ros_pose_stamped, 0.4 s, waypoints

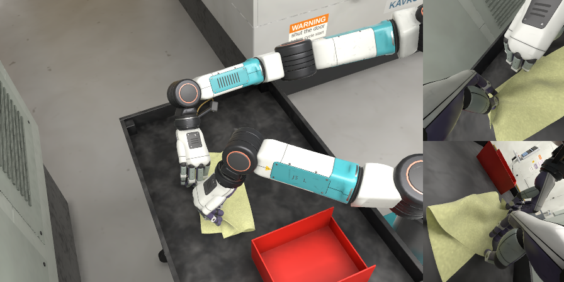R 723 -189 858, 26 4 -96, -4 100 3, 27, tips 14 26 122, 21 69 123, 4 68 123, -13 67 119, -28 68 108. L 709 -56 889, -21 5 -98, -96 20 21, 0, tips 16 -52 120, 22 -66 123, 4 -45 122, -13 -51 119, -28 -53 107. Camera 853 438 1698, -19 -64 -74, -93 36 -8
right_pose: {position: {x: 0.7228, y: -0.1890, z: 0.8579}, orientation: {x: -0.016, y: 0.991, z: 0.017, w: 0.131}}
right_gripper: {position: 0.0270}
right_thumb: {thumb_x: 0.0137, thumb_y: 0.0261, thumb_z: 0.1220}
right_index: {index_x: 0.0207, index_y: 0.0686, index_z: 0.1229}
right_middle: {middle_x: 0.0044, middle_y: 0.0676, middle_z: 0.1226}
right_ring: {ring_x: -0.0128, ring_y: 0.0669, ring_z: 0.1192}
right_little: {little_x: -0.0278, little_y: 0.0682, little_z: 0.1077}
left_pose: {position: {x: 0.7093, y: -0.0557, z: 0.8885}, orientation: {x: 0.626, y: -0.773, z: -0.084, w: 0.066}}
left_gripper: {position: 0.0000}
left_thumb: {thumb_x: 0.0164, thumb_y: -0.0525, thumb_z: 0.1205}
left_index: {index_x: 0.0218, index_y: -0.0655, index_z: 0.1230}
left_middle: {middle_x: 0.0043, middle_y: -0.0448, middle_z: 0.1217}
left_ring: {ring_x: -0.0125, ring_y: -0.0506, ring_z: 0.1193}
left_little: {little_x: -0.0281, little_y: -0.0525, little_z: 0.1068}

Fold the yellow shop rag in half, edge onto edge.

right_pose: {position: {x: 0.7220, y: -0.1837, z: 0.8527}, orientation: {x: -0.016, y: 0.991, z: 0.018, w: 0.129}}
right_gripper: {position: 0.0036}
right_thumb: {thumb_x: 0.0146, thumb_y: 0.0323, thumb_z: 0.1221}
right_index: {index_x: 0.0207, index_y: 0.0610, index_z: 0.1225}
right_middle: {middle_x: 0.0044, middle_y: 0.0611, middle_z: 0.1226}
right_ring: {ring_x: -0.0128, ring_y: 0.0591, ring_z: 0.1192}
right_little: {little_x: -0.0279, little_y: 0.0605, little_z: 0.1077}
left_pose: {position: {x: 0.7099, y: -0.0557, z: 0.8882}, orientation: {x: 0.626, y: -0.773, z: -0.084, w: 0.066}}
left_thumb: {thumb_x: 0.0178, thumb_y: -0.0692, thumb_z: 0.1110}
left_index: {index_x: 0.0208, index_y: -0.0534, index_z: 0.1200}
left_middle: {middle_x: 0.0046, middle_y: -0.0417, middle_z: 0.1198}
left_ring: {ring_x: -0.0125, ring_y: -0.0505, ring_z: 0.1193}
left_little: {little_x: -0.0280, little_y: -0.0525, little_z: 0.1069}
